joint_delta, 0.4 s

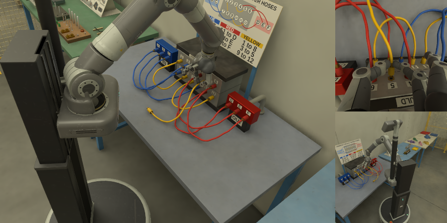R joints -19 42 14 96 -14 47 -100, 561 326 162, -3 14 -99, -48 87 14, 4, tips 0 -13 175, 30 96 176, 0 13 176, -30 95 176. Torso joints 866. Base. Camera 228 -830 1026, 11 73 -67, 99 -11 5

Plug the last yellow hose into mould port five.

R499508500484497505498496t500526486i500500500m500462478r500500500 B500500500
